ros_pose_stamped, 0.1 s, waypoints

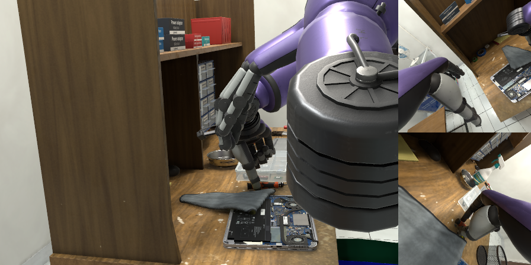R 795 -574 28, -24 -10 -97, 24 -97 4, 7, tips 25 56 218, 28 103 220, 11 76 130, -17 70 116, -37 68 104. L 662 -40 310, 0 0 -100, -100 0 0, 168, tips 26 18 216, 37 -182 218, 7 -183 219, -22 -184 213, -49 -181 180. Camera 598 770 502, 27 -94 -22, -96 -26 -6
right_pose: {position: {x: 0.7948, y: -0.5743, z: 0.0282}, orientation: {x: 0.984, y: 0.117, z: -0.127, w: 0.033}}
right_gripper: {position: 0.0070}
right_thumb: {thumb_x: 0.0255, thumb_y: 0.0563, thumb_z: 0.2178}
right_index: {index_x: 0.0278, index_y: 0.1029, index_z: 0.2203}
right_middle: {middle_x: 0.0106, middle_y: 0.0761, middle_z: 0.1300}
right_ring: {ring_x: -0.0170, ring_y: 0.0699, ring_z: 0.1160}
right_little: {little_x: -0.0369, little_y: 0.0679, little_z: 0.1042}
left_pose: {position: {x: 0.6615, y: -0.0402, z: 0.3097}, orientation: {x: -0.707, y: 0.707, z: 0.000, w: 0.000}}
left_gripper: {position: 0.1680}
left_thumb: {thumb_x: 0.0263, thumb_y: 0.0185, thumb_z: 0.2162}
left_index: {index_x: 0.0368, index_y: -0.1824, index_z: 0.2183}
left_middle: {middle_x: 0.0070, middle_y: -0.1830, middle_z: 0.2192}
left_ring: {ring_x: -0.0219, ring_y: -0.1840, ring_z: 0.2127}
left_little: {little_x: -0.0491, little_y: -0.1808, little_z: 0.1800}

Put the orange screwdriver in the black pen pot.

right_pose: {position: {x: 0.7946, y: -0.5745, z: 0.0262}, orientation: {x: 0.984, y: 0.116, z: -0.128, w: 0.034}}
right_gripper: {position: 0.0000}
right_thumb: {thumb_x: 0.0264, thumb_y: 0.0598, thumb_z: 0.2176}
right_index: {index_x: 0.0278, index_y: 0.0985, index_z: 0.2183}
right_middle: {middle_x: 0.0105, middle_y: 0.0762, middle_z: 0.1290}
right_ring: {ring_x: -0.0174, ring_y: 0.0703, ring_z: 0.1152}
right_little: {little_x: -0.0364, little_y: 0.0678, little_z: 0.1040}
left_pose: {position: {x: 0.6616, y: -0.0410, z: 0.3098}, orientation: {x: -0.707, y: 0.707, z: 0.000, w: 0.000}}
